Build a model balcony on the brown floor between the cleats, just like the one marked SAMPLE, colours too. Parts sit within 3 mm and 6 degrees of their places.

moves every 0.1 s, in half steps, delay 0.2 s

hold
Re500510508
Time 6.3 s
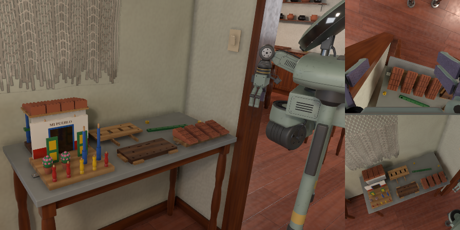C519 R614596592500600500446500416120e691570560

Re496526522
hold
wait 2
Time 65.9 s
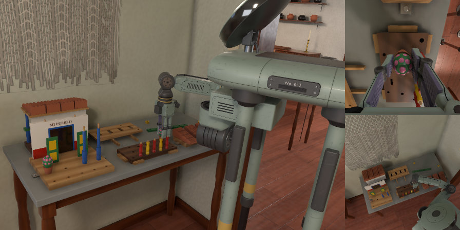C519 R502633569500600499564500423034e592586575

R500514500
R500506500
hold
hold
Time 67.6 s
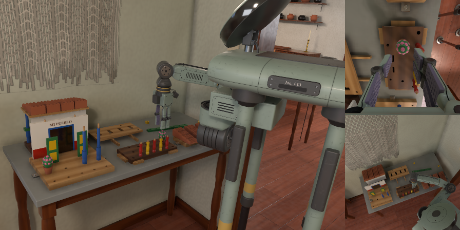C519 R498619566500600500564500423046e587575575

R406490432e392464513
R404492431e386474510
R405494434e381504514
R408496432
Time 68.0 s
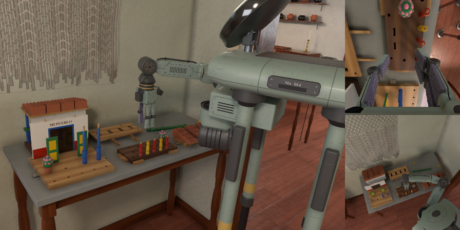C519 R479615553500600500564500423052e565566578

R406498430
R405496427
R407496426e379512480
R411498427
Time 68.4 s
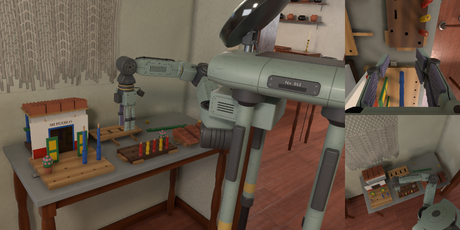C519 R460614539501600500564500423052e540565579

R412500425
R410500423
R410502425e402494443
R407504426e405494436
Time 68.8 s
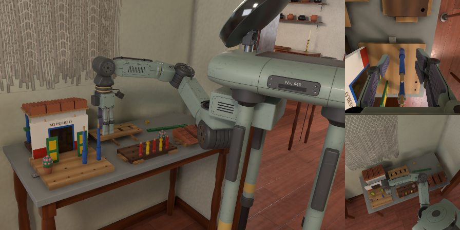C519 R441614524501600500564499423052e516566573

R411504429e411500434
R407506426e409508427
R407512428e415512422
R415518435e426516426
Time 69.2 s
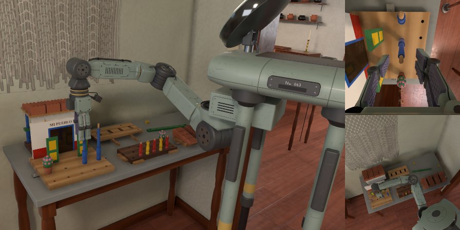C519 R423614508501600500564499423052e496566560

R422524441e436520428
R440528457e454520446
R465528477e473516471
R483522493
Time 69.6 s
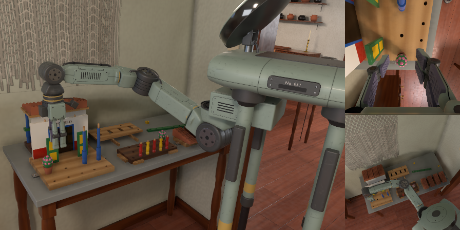C519 R405617494501600500564499423052e480569543

hold
R498502499
hold
hold
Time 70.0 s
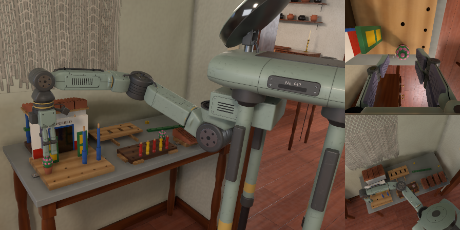C519 R401622490500600500564500423052e476572539

R500510500
R500522500
R500544500
R502558501
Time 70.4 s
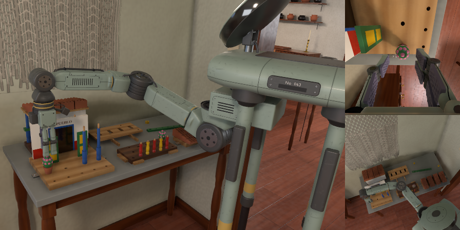C519 R401622490500600500564500423052e476572539

R502562501e497524510
R500552500e498518506
R500528500
R500510500
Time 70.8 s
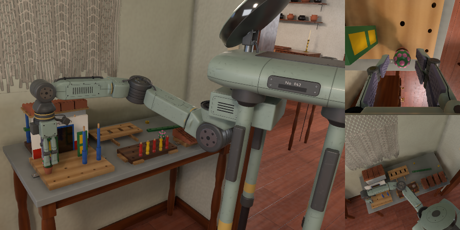C519 R401633490500600500564500423052e475577541

hold
R500500500500500500478
hold
hold
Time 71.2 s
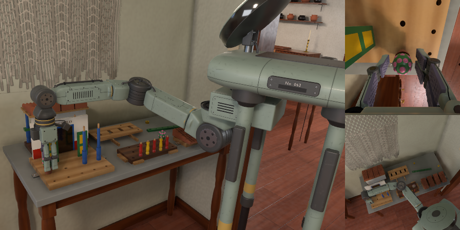C519 R401636490500600500564500423052e475578542

hold
hold
hold
hold
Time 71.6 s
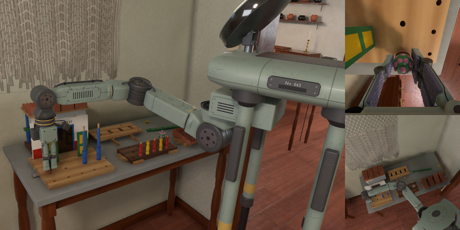C519 R401636490500600500564500423034e475578542

hold
R500482500
R506460500
R526444504
R549438511e533460529
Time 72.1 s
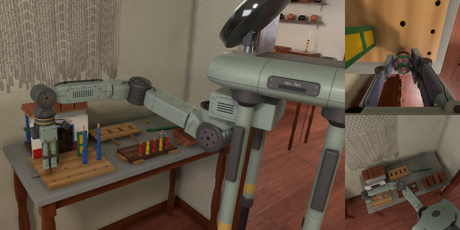C519 R401634490500600500564500423033e475578542

R572438518e547456544
R587440524e559458553
R596450529e566466558
R600458534e574470560
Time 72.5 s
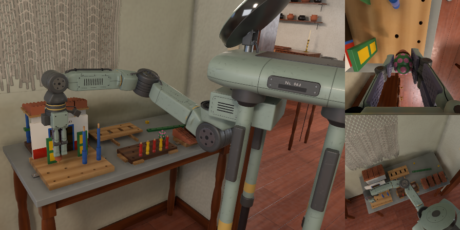C519 R412622493499600500564501423033e482570547

R602466543e580476560
R597476552e585486559
R594488562e590496561
R590498569e591504557
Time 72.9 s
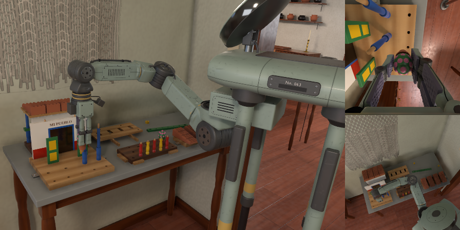C519 R432614501499600500564501423033e497564560

R583506577e596514556
R579512584e600520551
R574516587e599528547
R570520586e599532540
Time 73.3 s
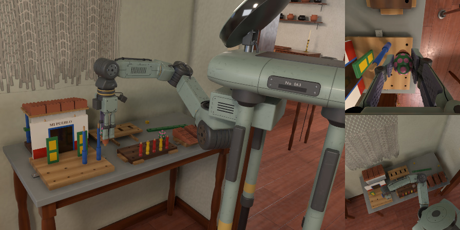C519 R450613515499600500564501423033e516564572

R566526587e598536534
R564534586e596542527
R554544577e584542519
R544550563e569538513
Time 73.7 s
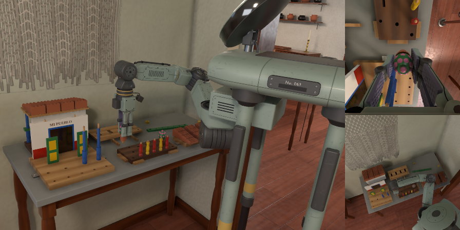C519 R464618533499600500564500423033e537571581

R526546539
R511534518
R505520506
hold
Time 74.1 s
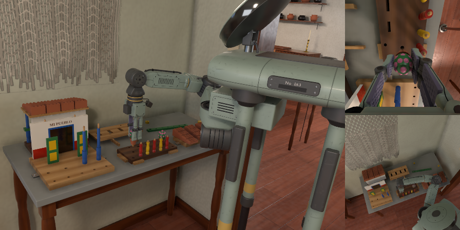C519 R472627544500600500564500423033e552579584

R500500500
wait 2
R500508500
R500518500498500499500
R500520500
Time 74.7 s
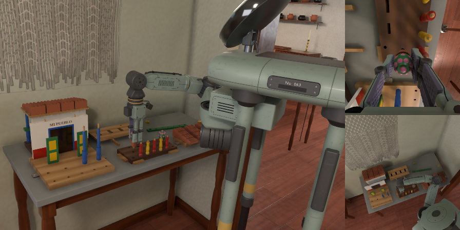C519 R472629545500600500564500423033e552580584

R500514500
R498512499
R498512499
R500518500
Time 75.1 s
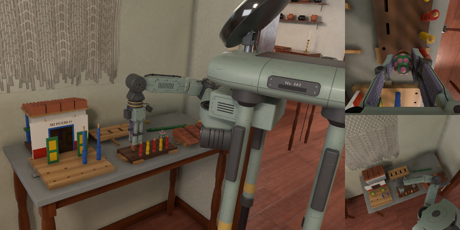C519 R472632545500600499564499423033e552583585

R502520501
R500514500
R500506500
hold
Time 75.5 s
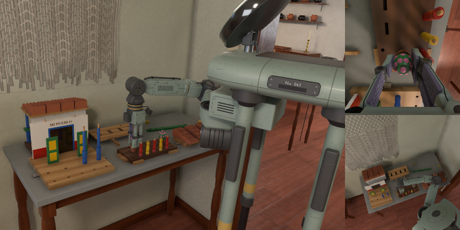C519 R472636545500600499564499423033e552585585

hold
R500500500500500500508
hold
hold
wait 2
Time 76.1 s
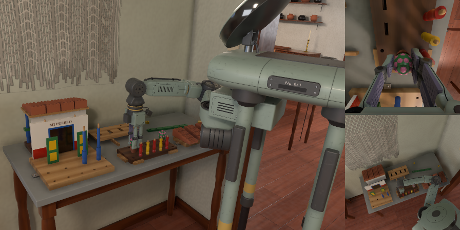C519 R472636545500600499564499423033e552585585

hold
R500488500e499488498
R500464500e499476496
R500440500e498468493
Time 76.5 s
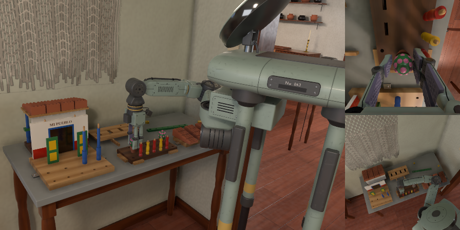C519 R472636545500600499564499423041e552585585

R498420499e495460490
R484414491500500500488e476454489
R465412477e450448485
R446416463e429442479
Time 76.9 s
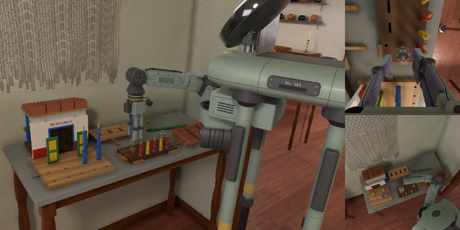C519 R471623545500600499564500423041e552579584

R434420455
R427426451
R422430447
R419446444e409456456
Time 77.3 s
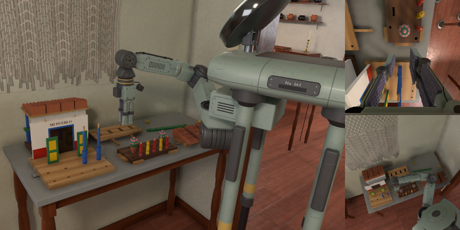C519 R460606537500600499564499423029e540568580

R417468444502500501500e411466454
R431496452e427484463
R451520468e452502479
R473526486
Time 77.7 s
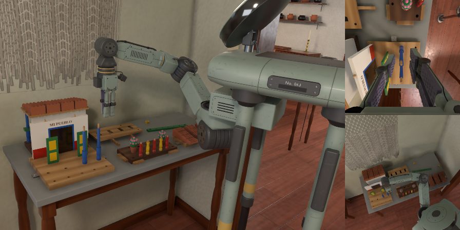C519 R444596525501600500564500423029e521559571

R491516495
hold
hold
hold
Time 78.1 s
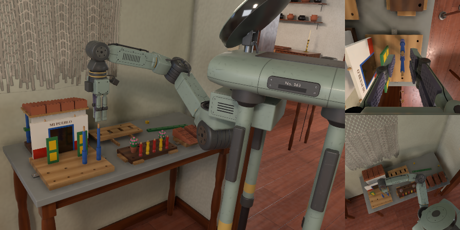C519 R439599522500600500564500423029e514560568

R500510500
R502522501
R502542501
R501558502e502522513
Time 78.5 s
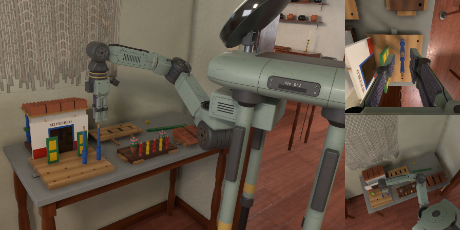C519 R439601522500600500564500423029e514560568

R500564500e502524513
R500562500e500524513
R500556500e499524510
R500552500e499524510
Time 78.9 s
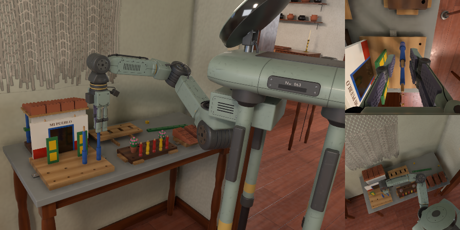C519 R439612522500600500564500423029e514564571

R500544500e500520508
R500534500
R500520500
hold
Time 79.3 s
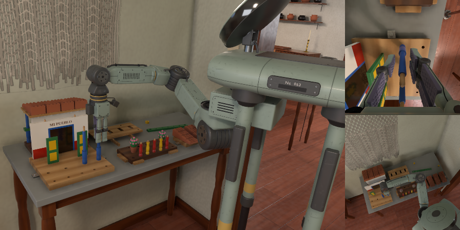C519 R439622522500600500564500423029e514569573

hold
R500500500500500500471
hold
hold
hold
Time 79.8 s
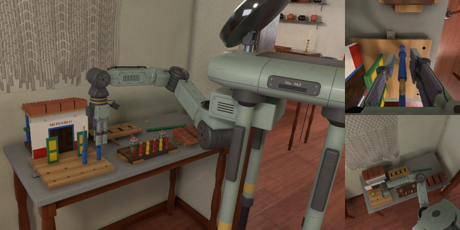C519 R439624522500600500564500423029e514570573

hold
hold
hold
hold
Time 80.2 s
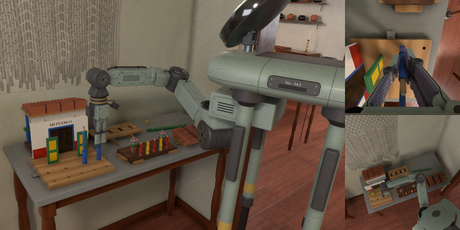C519 R439624522500600500564500423011e514570573

hold
hold
R502480501
R507460504
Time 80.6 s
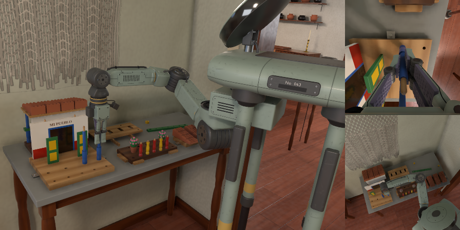C519 R439624522500600500564500423009e514570573

R525444514
R546438527e552472509
R566438539e573474516
R580442545e586482520
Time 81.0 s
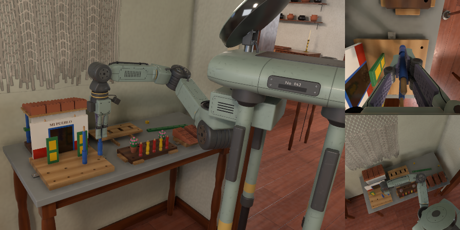C519 R441617523500600500564500423009e516568573

R587448549e592492520
R591450551e593496516
R593454553e597502512
R595456554e596506508
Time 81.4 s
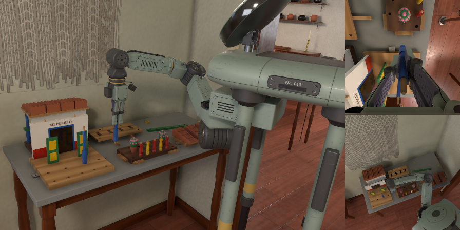C519 R457605532499600500564501423009e533564577

R596462554e594514506
R598466555499500498500e607500493
R598476555e616494483
R602486558e622490470
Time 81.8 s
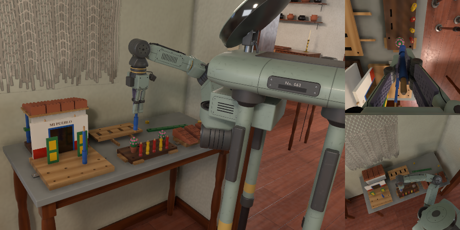C519 R476596543499600500564501423009e554566579

R600500557e617504466
R600516557e617510458
R591540551e608518455
R578560545e599512448
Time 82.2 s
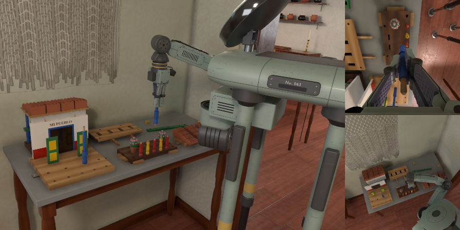C519 R497593555500600500564500423009e579565575

R555576531501500498500e574524464
R535580521e545534482
R514566508e521534498
R505546504e510524501
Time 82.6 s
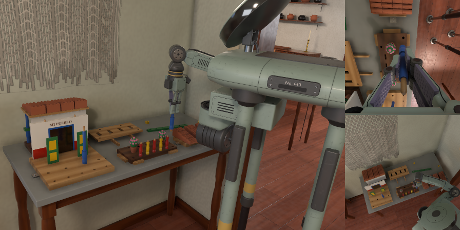C519 R513604564500600499564499423009e599569566

R500520500e504510501
R500506500
hold
hold
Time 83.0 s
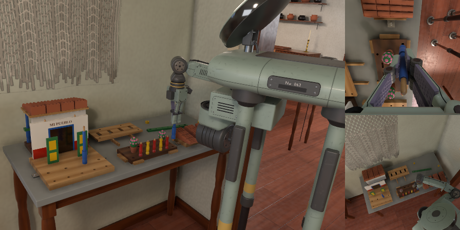C519 R515614565501600500564499423009e602575565

R500514500
R500528500
R501532498
R501526498
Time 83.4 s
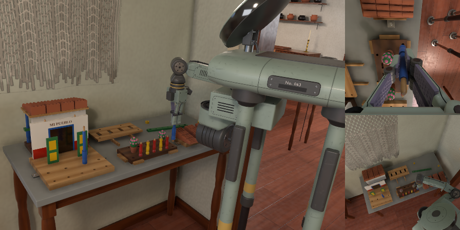C519 R515616565501600500564499423009e602575566

R500520500
R499514502
R500518500
R501520498e504508499
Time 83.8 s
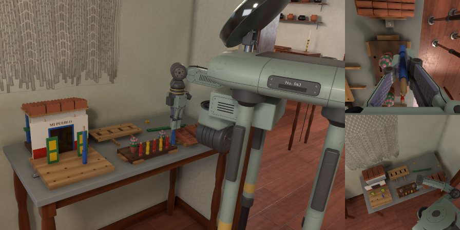C519 R515621565501600500564499423009e603579566

R500516500e507504498
hold
hold
hold
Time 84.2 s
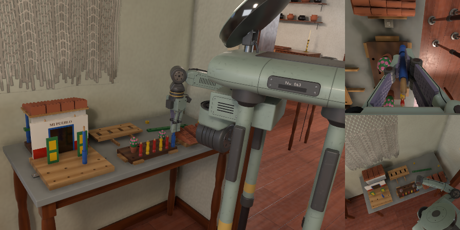C519 R515624565500600499564499423009e603580566

R500500500500500500510
hold
hold
hold
hold
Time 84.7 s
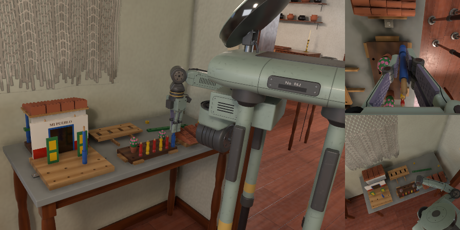C519 R515624565500600499564499423017e603580566

hold
R500490500
R500470500
R500444500
R500424500e492462493
R500412500e490454491
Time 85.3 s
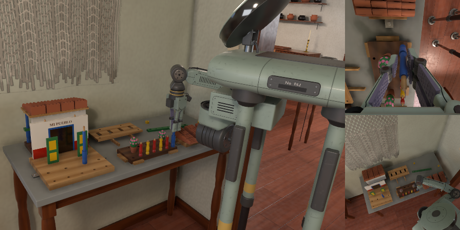C519 R515622565500600500564499423019e603579566

R499410498e486452492
R484420491498500499510e473452498
R461438478e456450508
R436456462500500500500e432458523
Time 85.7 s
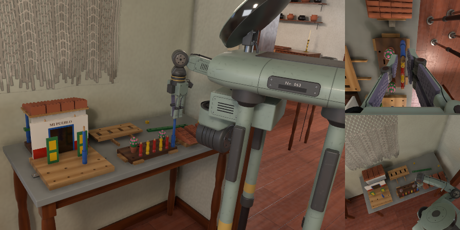C519 R515605565500600500564500423019e601570565

R415470449e408476543
R406480444e392484547
R402486443e386484539
R401490441
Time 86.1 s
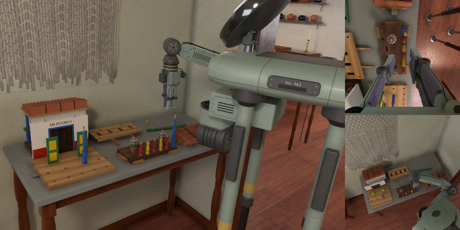C519 R506595560500600499564499423029e588562569

R401492441
R401494441e387478508
R401496441e379492505
R402500443e375506504
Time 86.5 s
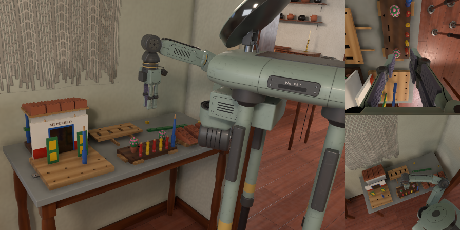C519 R483592546501600499564499423029e565557574

R399502440e373510497
R401504441
R403504441
R400506443501500502500e386512470
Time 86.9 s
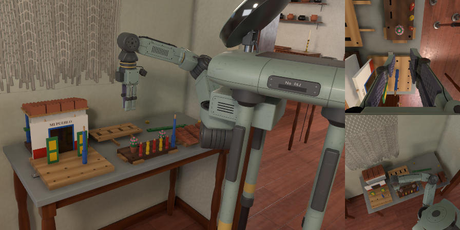C519 R462591534501600499564499423029e538556574

R398512442e385520465
R405520446e401514460
R417524450e420508459
R438528464e444510471
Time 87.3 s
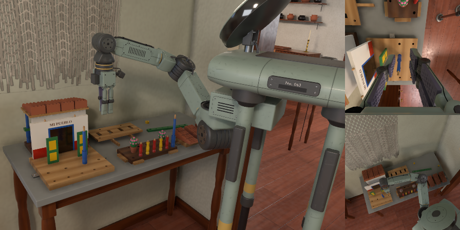C519 R442593521501600500564499423029e515558568

R459532477
R481526492
hold
hold
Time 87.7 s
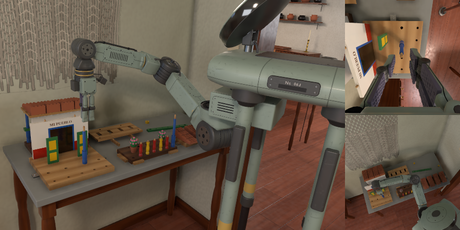C519 R429598513501600500564500423029e502560561

R499500502
hold
R500506500
R500514500
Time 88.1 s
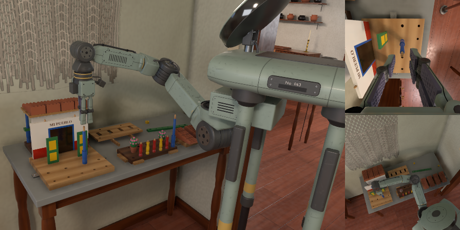C519 R428600513500600500564500423029e501560561

R500530500
R500550500
R500562500e500524513
R500564500e500524513
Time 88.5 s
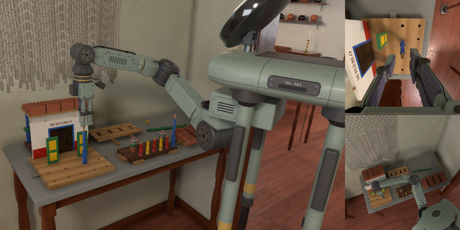C519 R428603513500600500564500423029e501562562

R500558500e501522511
R500552500e499522510
R499548502e500518508
R500540500e498518508
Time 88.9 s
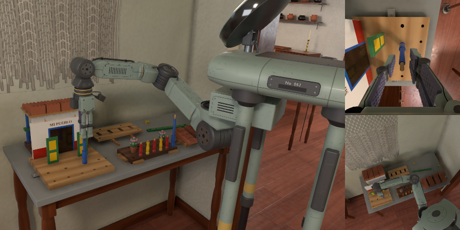C519 R428615513500600500564500423029e501567564

R500530500e498516506
R500514500
hold
hold
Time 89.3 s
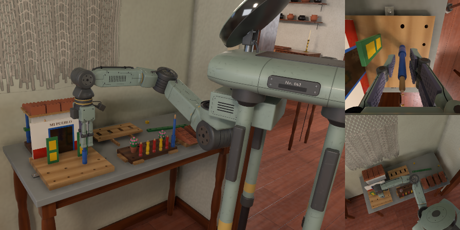C519 R428623513500600500564500423029e500571566

R500500500500500500471
hold
hold
hold
